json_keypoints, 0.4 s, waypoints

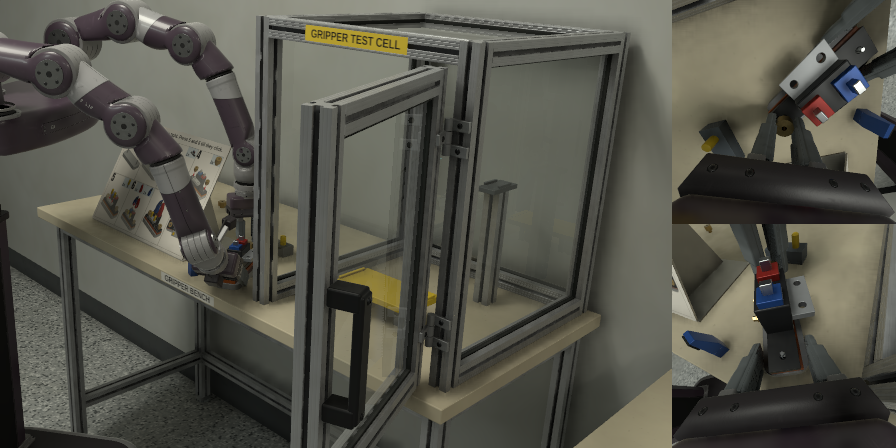R 499 7 20, 6 79 -61, 100 -8 -1, 58. L 508 125 59, 0 -1 -100, -87 -49 1, 24. Base. Camera 965 -1600 711, -13 94 -32, 99 16 4
{"right": {"points": [491.8, -87.9, 93.7, 460.3, 9.7, 20.2, 537.6, 3.4, 19.7]}, "left": {"points": [508.1, 126.4, 179.3, 488.7, 114.5, 59.5, 526.9, 136.1, 59.2]}, "base": [0.0, 0.0, 0.000]}

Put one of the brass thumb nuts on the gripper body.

{"right": {"points": [492.8, -87.6, 93.8, 468.9, 8.7, 19.9, 528.8, 4.7, 19.8]}, "left": {"points": [508.0, 126.4, 173.3, 499.1, 120.3, 53.4, 516.5, 130.2, 53.3]}, "base": [0.3, -0.1, 0.000]}
